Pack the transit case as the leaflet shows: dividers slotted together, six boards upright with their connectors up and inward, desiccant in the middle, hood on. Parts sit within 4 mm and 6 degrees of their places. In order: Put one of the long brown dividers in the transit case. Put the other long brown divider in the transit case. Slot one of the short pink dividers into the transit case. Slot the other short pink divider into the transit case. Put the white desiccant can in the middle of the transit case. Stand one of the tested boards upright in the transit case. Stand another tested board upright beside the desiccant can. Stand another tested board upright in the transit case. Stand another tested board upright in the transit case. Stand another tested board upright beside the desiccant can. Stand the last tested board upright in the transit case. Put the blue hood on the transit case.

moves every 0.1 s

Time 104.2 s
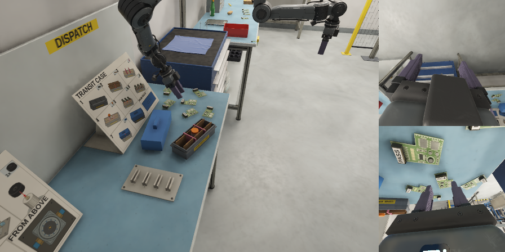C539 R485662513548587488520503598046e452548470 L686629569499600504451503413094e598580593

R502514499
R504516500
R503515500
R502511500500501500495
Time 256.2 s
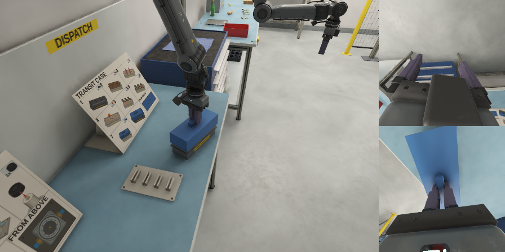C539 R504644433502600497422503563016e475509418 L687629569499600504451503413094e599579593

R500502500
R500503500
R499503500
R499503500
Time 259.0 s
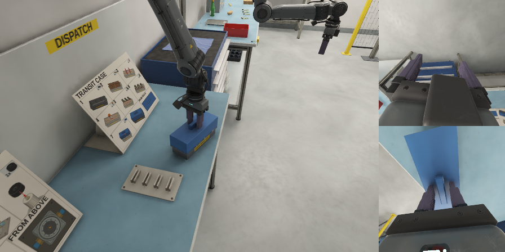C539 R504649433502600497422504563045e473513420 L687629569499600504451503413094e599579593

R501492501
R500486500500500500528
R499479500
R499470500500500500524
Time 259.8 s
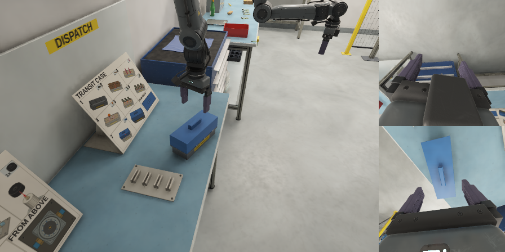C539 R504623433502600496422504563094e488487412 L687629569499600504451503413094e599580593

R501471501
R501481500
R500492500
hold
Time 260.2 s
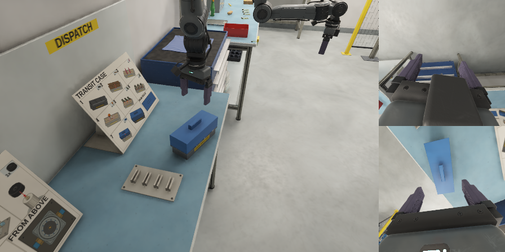C539 R504616433502600497422504563094e494477411 L687629569499600504451503413094e599580593

hold
hold
hold
hold
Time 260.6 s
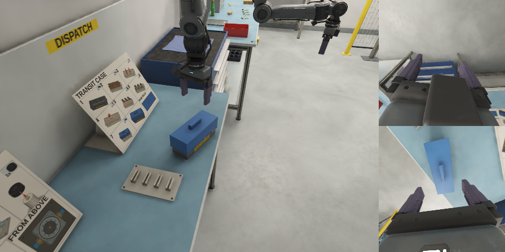C539 R504616433502600497422504563094e494477411 L687629569499600504451503413094e599580593

hold
hold
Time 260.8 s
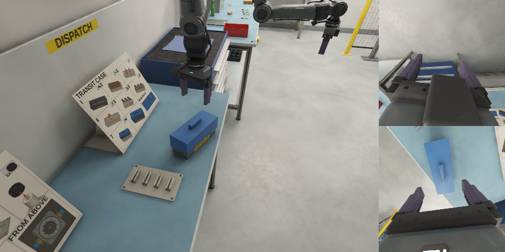C539 R504616433502600497422504563094e494477411 L687629569499600504451503413094e599580593

hold
hold
hold
hold
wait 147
done
